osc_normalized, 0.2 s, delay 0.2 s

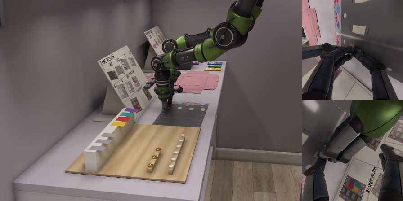R 590 26 67, 24 65 -72, 49 56 67, 126, tips 0 -74 146, 12 74 147, -12 74 147. L 552 10 23, 11 -66 -74, -13 73 -67, 1, tips 0 9 145, 12 -8 146, -12 -9 147. Base. Camera -81 1583 562, 40 -87 -29, -91 -41 -3

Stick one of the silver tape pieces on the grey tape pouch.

[0.001, 0.004, 0.001, 0.000, 0.000, 0.000, -1.00, 0.000, 0.000, 0.000, 0.000, 0.000, 0.000, 0.000, 0.000, 0.000, 0.000, 0.009, 0.001, 0.000, 0.000, 0.000, 0.99, 0.000, 0.000, 0.000, 0.000, 0.000, 0.000, 0.000, 0.000, 0.000, 0.000, 0.000, 0.000]
